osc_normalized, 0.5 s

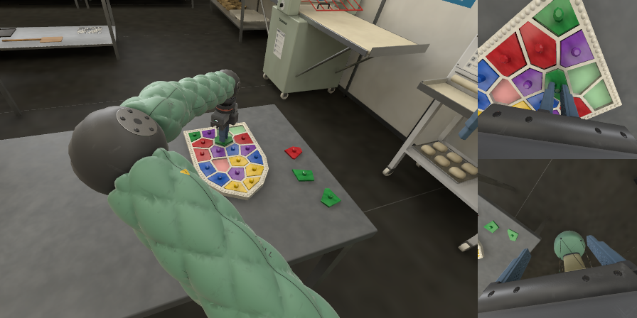R 638 68 307, 0 0 -100, 0 -100 0, 110. L 734 732 39, 0 0 -100, 99 -15 0, 13. Base. Camera 58 520 615, 70 15 -69, 28 -96 8

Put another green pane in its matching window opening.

[-0.002, -0.002, 0.001, 0.000, 0.000, 0.000, -1.00, 0.000, 0.000, -0.040, 0.000, 0.000, 0.000, 0.84, 0.000, 0.000, 0.000]
